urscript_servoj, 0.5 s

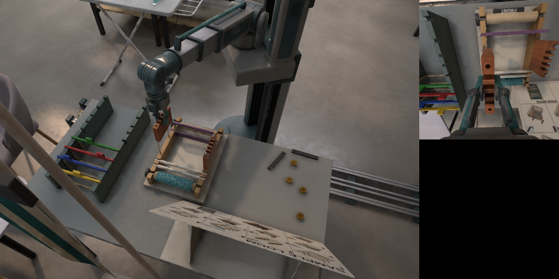R joints -44 102 97 97 0 -102 -14, 509 446 250, 0 0 -100, -85 53 0, 18. Torso joints 704. Base. Camera 491 1189 1109, -13 -58 -81, -97 22 -1
servoj([-0.7694, 1.7760, 0.097, 0.097, 0.0042, -1.7744, -0.2470])
rq_move(208)
set_torso([0.704])
set_base([0.000, 0.000, 0.0000])

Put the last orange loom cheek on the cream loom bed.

servoj([-0.7436, 1.7687, 0.097, 0.097, 0.0023, -1.7670, -0.2821])
rq_move(255)
